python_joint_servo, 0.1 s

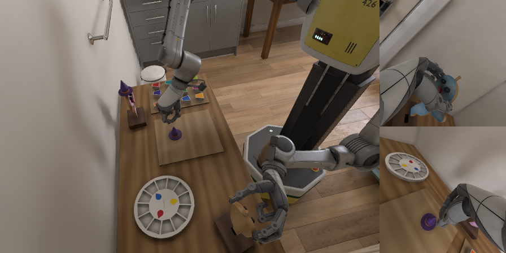R joints 94 51 -113 86 -114 35 -109, 709 -188 106, 0 0 -100, 100 8 0, 0, tips 19 45 122, 20 56 124, 7 49 67, -12 47 60. L joints 19 12 -23 88 -66 -61 165, 733 254 188, 100 -7 -4, -8 -100 -5, 73, tips 11 -6 134, 26 -94 135, 7 -95 135, -11 -46 60. Torso joints 744. Camera 886 307 689, -29 -57 -77, -85 52 -7
right.servo_j([1.646, 0.881, -1.975, 1.492, -1.994, 0.603, -1.903])
right.gripper.move(0.000)
right.move_thumb(0.019, 0.045, 0.122)
right.move_index(0.020, 0.056, 0.124)
right.move_middle(0.007, 0.049, 0.067)
right.move_ring(-0.012, 0.047, 0.060)
left.servo_j([0.327, 0.206, -0.395, 1.542, -1.154, -1.063, 2.882])
left.gripper.move(0.073)
left.move_thumb(0.011, -0.006, 0.134)
left.move_index(0.026, -0.094, 0.135)
left.move_middle(0.007, -0.095, 0.135)
left.move_ring(-0.011, -0.046, 0.060)
torso.move(0.744)

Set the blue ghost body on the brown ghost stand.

right.move_thumb(0.020, 0.052, 0.119)
right.move_index(0.021, 0.048, 0.119)
left.servo_j([0.323, 0.203, -0.399, 1.534, -1.164, -1.062, 2.897])
left.gripper.move(0.058)
left.move_thumb(0.010, -0.038, 0.130)
left.move_index(0.024, -0.079, 0.135)
left.move_middle(0.008, -0.081, 0.132)
